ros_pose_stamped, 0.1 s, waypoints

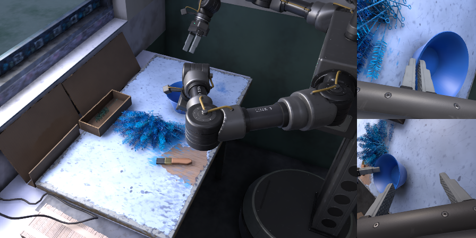R 650 -72 158, 16 62 -76, 60 -68 -43, 85. L 574 182 67, 42 -35 -84, 10 -90 43, 6. Camera 150 1142 955, 30 -67 -68, -91 -41 0
right_pose: {position: {x: 0.6501, y: -0.0721, z: 0.1580}, orientation: {x: -0.899, y: -0.274, z: -0.180, w: 0.292}}
right_gripper: {position: 0.0853}
left_pose: {position: {x: 0.5737, y: 0.1822, z: 0.0666}, orientation: {x: 0.954, y: 0.097, z: 0.199, w: 0.203}}
left_gripper: {position: 0.0061}

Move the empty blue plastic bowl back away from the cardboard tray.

right_pose: {position: {x: 0.6501, y: -0.0719, z: 0.1581}, orientation: {x: -0.901, y: -0.271, z: -0.178, w: 0.289}}
left_pose: {position: {x: 0.5701, y: 0.1869, z: 0.0969}, orientation: {x: 0.954, y: 0.100, z: 0.200, w: 0.202}}
left_gripper: {position: 0.0002}
